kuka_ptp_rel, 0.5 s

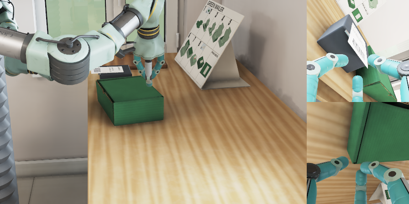R joints 71 29 -52 77 115 -115 6, 617 -151 934, 12 35 -93, 29 88 37, 16, tips 0 -25 148, 8 9 148, -5 10 148. L joints 62 61 -123 127 -35 -82 -35, 470 234 856, 95 -29 -10, 10 -3 99, 36, tips 0 26 147, 22 -13 146, -22 -13 146. Torso joints 329. Base. Camera 237 -1470 1355, 27 90 -34, 96 -29 0

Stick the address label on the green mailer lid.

R: GRIP(14.2)
L: PTP_REL {A1 0.70, A2 -0.93, A3 0.84, A4 -1.34, A5 0.66, A6 0.93, A7 0.03}
L: GRIP(35.8)
